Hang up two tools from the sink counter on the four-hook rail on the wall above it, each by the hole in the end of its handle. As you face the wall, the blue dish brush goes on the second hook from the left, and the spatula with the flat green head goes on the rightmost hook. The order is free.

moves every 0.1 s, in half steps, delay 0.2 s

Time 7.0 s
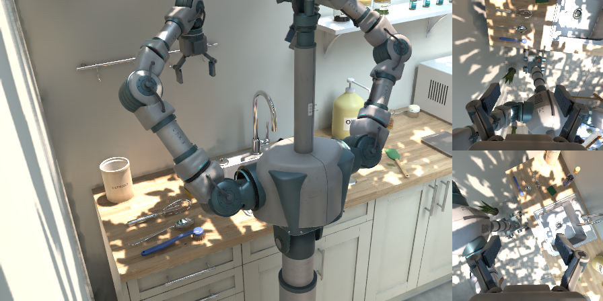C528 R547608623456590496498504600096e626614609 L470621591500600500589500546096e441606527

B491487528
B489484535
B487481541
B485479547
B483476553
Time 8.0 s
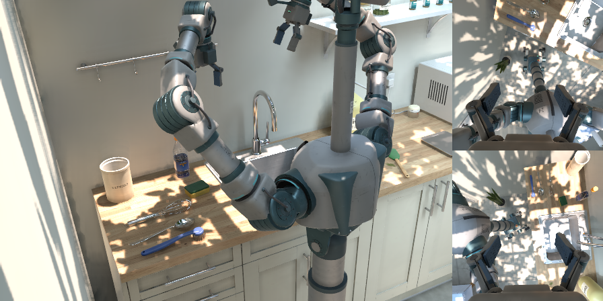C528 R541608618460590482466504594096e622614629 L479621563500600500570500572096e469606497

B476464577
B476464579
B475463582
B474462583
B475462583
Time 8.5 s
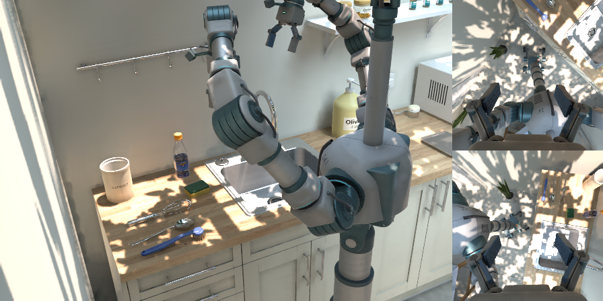C528 R538608613467590471440504580096e612614646 L494621542500600500546500589096e503606476

B475462582
B475463581
B476463580
B477464579
B477465576
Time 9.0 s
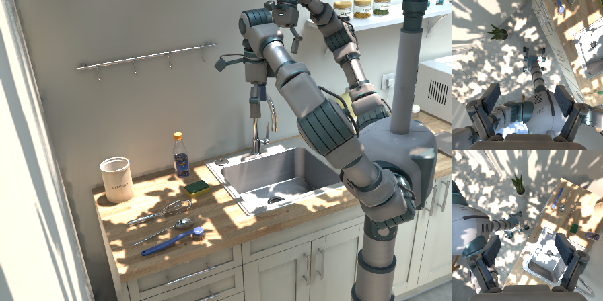C528 R537608605479590462416504555096e592614663 L519621524500600500513500599096e555606464

B477467573
B478469569
B480470565
B481472561
B483475556
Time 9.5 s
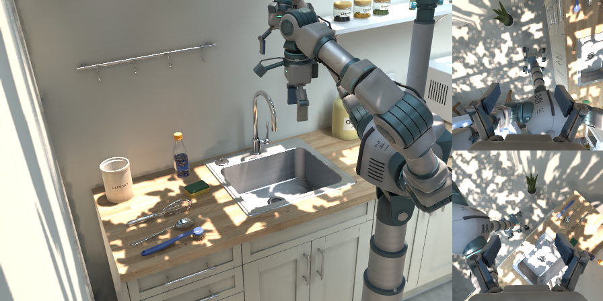C528 R537608600490590457405504530096e575614670 L543621517500600500485500599096e593606469

B484477551
B486480544
B487483539
B490486532
B492489526
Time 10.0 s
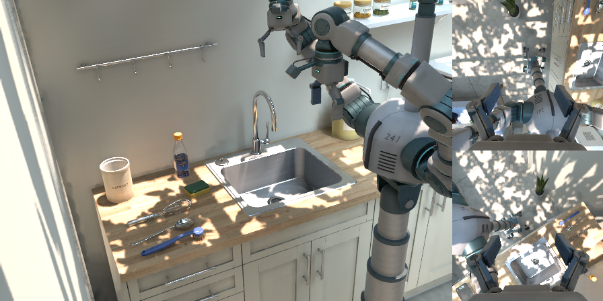C528 R537608597498590456401504513096e564614672 L557621516500600500468500595096e614606476

B494492519
B496495511
B498498505
hold
hold
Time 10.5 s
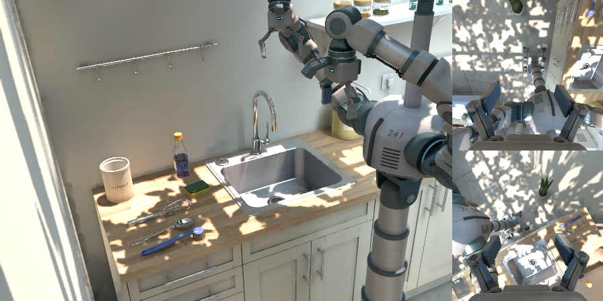C528 R538608595501590456400504505096e558614671 L564621516500600500461500592096e626606481

hold
hold
hold
R518502511495502495488
R534506521490506489500
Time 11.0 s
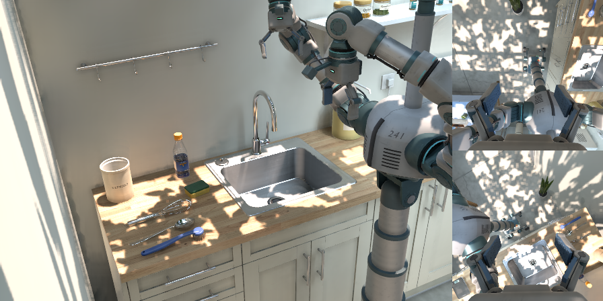C528 R538608594501590456400504505096e558614672 L564621515500600500461500592096e625606482

R551510534485508486500
R567512544478510480500
R578516551476512475500e505568576
R581520554477512475500e498582570
R584522557477510475500e503588567
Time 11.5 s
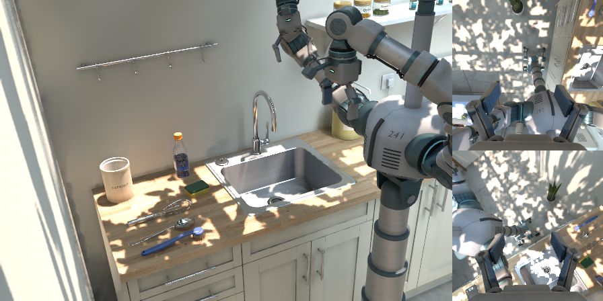C528 R552612604510581442403521512084e560626688 L565621516500600500461500592096e625606482

R584524557478510474500e516588564
R587526556480510474500e527586561
R589528554481510476500e531588556
R589526554483510479500
R589528554483510479500
